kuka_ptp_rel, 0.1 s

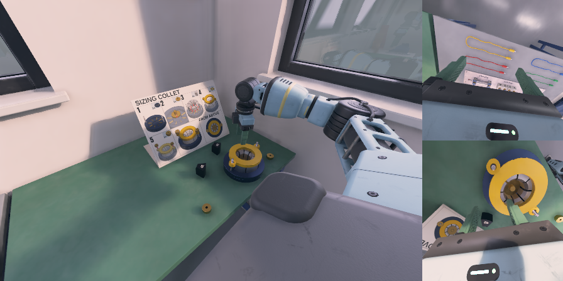R joints 88 75 -63 85 84 -92 -43, 467 -551 121, 0 1 -100, -79 62 1, 60. L joints 16 114 9 86 113 -93 0, 408 581 306, 0 0 -100, 0 100 0, 110. Torso joints 438. Base. Head -45 38. Camera 157 -61 542, 56 -56 -62, -71 -71 0

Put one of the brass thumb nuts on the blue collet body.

R: PTP_REL {A1 0.32, A2 -1.46, A3 0.29, A4 -1.39, A5 -0.53, A6 -0.63, A7 -7.34}
L: PTP_REL {A1 -0.06, A2 0.01, A3 0.01, A4 0.03, A5 0.00, A6 0.03, A7 0.03}
